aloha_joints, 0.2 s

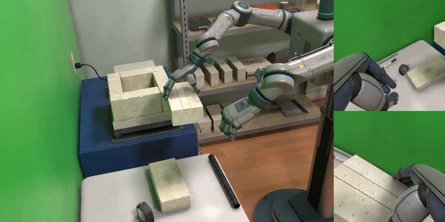R joints 108 1 72 59 66 64 -126, 684 128 346, 6 24 -97, 100 -2 6, 93, tips 15 -15 120, 22 110 116, 4 109 121, -12 112 116, -28 103 97. L joints 162 53 2 82 -19 -49 5, 591 433 380, 1 -26 -97, -100 -5 0, 5, tips 15 -38 122, 21 -58 122, 4 -57 123, -12 -58 120, -28 -60 108. Torso joints 843. Camera 881 1261 997, -10 -85 -52, -98 17 -8
[2.828, 0.923, 0.031, 1.434, -0.327, -0.863, 0.091, 0.06, 0.015, -0.038, 0.122, 0.021, -0.058, 0.122, 0.004, -0.057, 0.123, -0.012, -0.058, 0.120, -0.028, -0.060, 0.108, 1.894, 0.021, 1.258, 1.035, 1.154, 1.111, -2.200, 1.00, 0.015, -0.015, 0.120, 0.022, 0.110, 0.116, 0.004, 0.109, 0.121, -0.012, 0.112, 0.116, -0.028, 0.103, 0.097, 0.843]

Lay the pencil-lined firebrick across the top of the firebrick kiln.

[2.838, 0.923, 0.024, 1.442, -0.331, -0.861, 0.094, 0.06, 0.015, -0.038, 0.122, 0.021, -0.058, 0.122, 0.004, -0.058, 0.123, -0.012, -0.058, 0.120, -0.028, -0.060, 0.107, 1.912, 0.133, 1.240, 1.095, 1.154, 1.108, -2.204, 1.00, 0.014, 0.028, 0.121, 0.022, 0.082, 0.122, 0.004, 0.090, 0.123, -0.013, 0.103, 0.119, -0.028, 0.104, 0.097, 0.843]
